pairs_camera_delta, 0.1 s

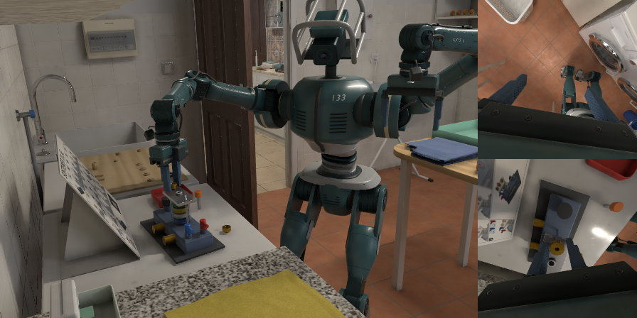R -187 71 1170, 5 95 30, 49 -28 82, 33. L 428 -89 1046, 5 95 30, -85 -12 51, 110. Base. Camera 1411, -5 -95 -30

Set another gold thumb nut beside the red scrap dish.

R: position x=+0 y=+0 z=-1 rotation rx=+1.2 ry=+24.3 rz=+7.8 grip=-17 | L: position x=+0 y=+0 z=+0 | base forward=+0 left=+0 turn_left=+0.0
